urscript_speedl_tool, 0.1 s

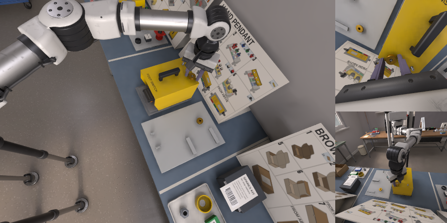R 168 498 382, 0 100 0, -92 0 39, 35. Base. Camera 652, 13 91 40, 99 -14 0

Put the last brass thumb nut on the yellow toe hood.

speedl(in_tool([0.088, -0.100, -0.044, -0.01, 0.00, -1.49]), a=5)
rq_move(173)
set_base([0.000, 0.000, 0.00])
